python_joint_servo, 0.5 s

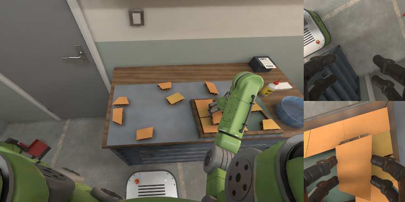R joints 28 -27 83 61 112 157 7, 408 -371 99, 0 1 -100, 23 97 1, 47, tips 18 -32 147, 18 32 146, -18 32 146, -18 -33 146. L joints 66 -32 89 60 73 -163 -112, 228 525 118, 0 0 -100, 48 87 0, 56, tips 18 36 147, 18 -36 146, -18 -36 147, -18 37 147. Torso joints 758. Base. Head -3 56. Camera 102 -3 713, 56 -3 -83, -5 -100 0
right.servo_j([0.496, -0.478, 1.446, 1.057, 1.962, 2.747, 0.124])
right.gripper.move(0.047)
right.move_thumb(0.018, -0.032, 0.147)
right.move_index(0.018, 0.032, 0.146)
right.move_middle(-0.018, 0.032, 0.146)
right.move_ring(-0.018, -0.033, 0.146)
left.servo_j([1.151, -0.554, 1.553, 1.055, 1.279, -2.838, -1.951])
left.gripper.move(0.056)
left.move_thumb(0.018, 0.036, 0.147)
left.move_index(0.018, -0.036, 0.146)
left.move_middle(-0.018, -0.036, 0.147)
left.move_ring(-0.018, 0.037, 0.147)
torso.move(0.758)
base.move(0.000, 0.000, 0.000)
head.move(-0.046, 0.980)

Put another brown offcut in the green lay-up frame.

right.servo_j([0.816, -0.169, 1.267, 0.907, 2.016, 2.679, 0.724])
right.gripper.move(0.033)
right.move_thumb(0.018, -0.023, 0.145)
right.move_index(0.018, 0.018, 0.143)
right.move_middle(-0.018, 0.019, 0.144)
right.move_ring(-0.018, -0.019, 0.143)
left.servo_j([1.150, -0.545, 1.533, 1.073, 1.301, -2.862, -1.927])
left.move_thumb(0.018, 0.035, 0.147)
left.move_index(0.018, -0.037, 0.146)
torso.move(0.759)
